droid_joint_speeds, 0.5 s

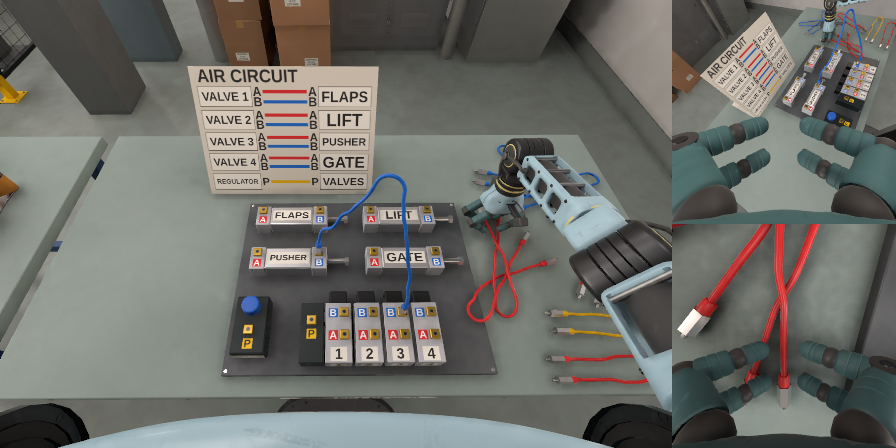R joints 51 29 -48 37 -126 81 85, 537 -372 819, -13 -1 -99, -9 100 0, 25, tips 19 -20 109, 19 21 109, -19 21 109, -19 -20 109. L joints 59 120 -51 114 149 -66 19, 382 382 1240, 45 -60 -66, -86 -50 -13, 26, tips 19 21 109, 19 -21 109, -19 -21 109, -19 21 109. Torso joints 792. Base. Head 0 57. Camera 123 1 1479, 54 0 -84, 0 -100 0

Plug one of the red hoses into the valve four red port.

[0.01, -0.02, -0.01, -0.05, 0.00, -0.02, -0.02, 0.77, 0.000, -0.003, 0.001, 0.000, 0.000, 0.000, 0.000, 0.000, 0.000, 0.000, -0.002, 0.001, 0.00, -0.01, 0.00, 0.00, 0.00, 0.00, 0.00, 0.77, 0.000, 0.000, 0.000, 0.000, 0.000, 0.000, 0.000, 0.000, 0.000, 0.000, 0.000, 0.000, 0.000, 0.000, 0.000, 0.000, 0.00, 0.00]
